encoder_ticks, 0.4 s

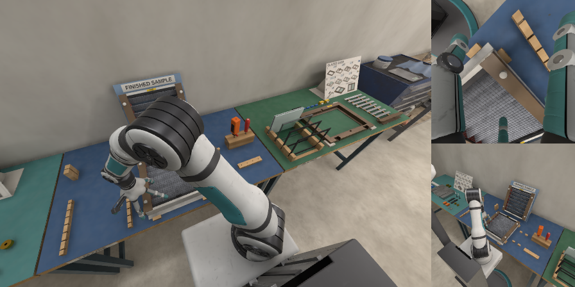R joints -46 31 110 0 39 50, 411 359 110, 0 0 -100, 100 -9 0, 158, tips 0 -90 147, 109 -35 133, 52 71 148, -52 71 148, -110 -36 132. Torso joints 753. Base. Camera 13 159 845, 59 -26 -76, -40 -92 0
1530,2403,3298,2050,2492,2622,158,0,-90,147,109,-35,133,52,71,148,-52,71,148,-110,-36,132,753,0,0,2048

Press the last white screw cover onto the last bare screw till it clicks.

1530,2290,3332,2049,2572,2622,158,0,-91,147,113,-37,129,53,72,147,-53,73,147,-113,-36,129,753,0,0,2048
